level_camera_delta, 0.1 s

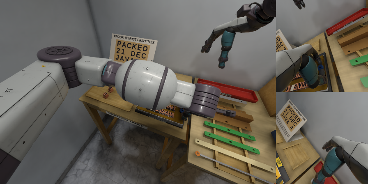R 343 236 459, 0 100 0, -5 0 100, 119, tips 21 -14 152, 30 130 154, 6 130 154. L 223 460 307, 0 100 0, -19 0 -98, 11, tips 24 -36 133, 26 -79 136, 9 -55 94. Base. Head -3 46. Camera 489, 0 72 70, 100 0 0

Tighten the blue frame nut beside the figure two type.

R500500500t500500500i500500500m500500500 L500500500500500500496t500499500i500505500m500500500 B500500500
